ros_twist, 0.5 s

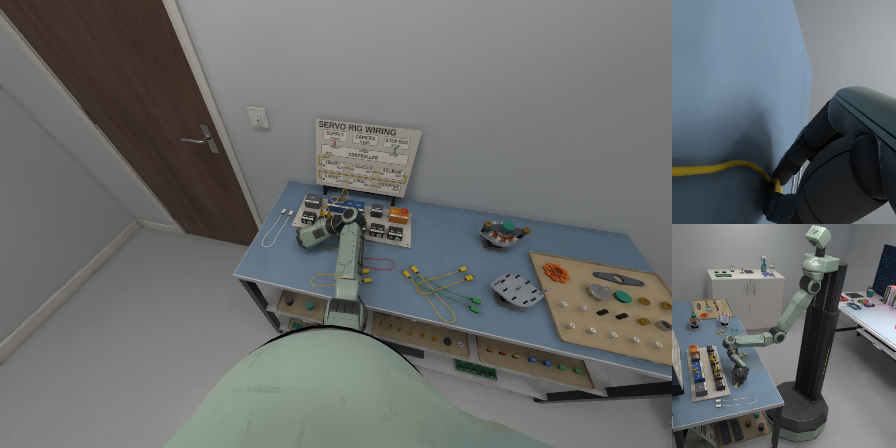R 688 50 17, 63 41 -67, -52 86 4, 2, tips 20 41 148, 22 71 150, 8 54 76, -13 51 68. Base. Head -8 50. Camera 106 -11 777, 64 -9 -76, -13 -99 0

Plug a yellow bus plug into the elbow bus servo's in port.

twist: {linear: {x: 0.002, y: 0.000, z: 0.035}, angular: {x: -0.05, y: 0.21, z: -0.11}}
gripper: {position: 0.000}
thumb: {thumb_x: 0.002, thumb_y: 0.000, thumb_z: 0.002}
index: {index_x: 0.000, index_y: 0.000, index_z: 0.000}
middle: {middle_x: 0.000, middle_y: 0.000, middle_z: 0.000}
ring: {ring_x: 0.000, ring_y: 0.000, ring_z: 0.000}
cmd_vel: {linear: {x: 0.000, y: 0.000}, angular: {z: 0.000}}
head: {pan: 0.00, tilt: 0.00}
